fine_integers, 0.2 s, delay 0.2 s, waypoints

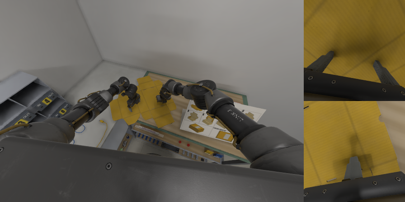R 631 -17 39, 30 11 -95, 34 -94 1, 0. L 564 210 24, 1 1 -100, 91 -42 0, 109. Base. Head 7 56. Camera 118 7 787, 56 7 -83, 12 -99 0
63142,-1651,3949,-30019,-5345,-4982,0,56364,20986,2373,-26395,-16964,-145,10874,0,0,0,1198,9781

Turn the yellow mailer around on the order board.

63058,-1659,3433,-30028,-5342,-4955,21,55747,21119,979,-26453,-16928,-70,11000,-1,0,1,1183,9763
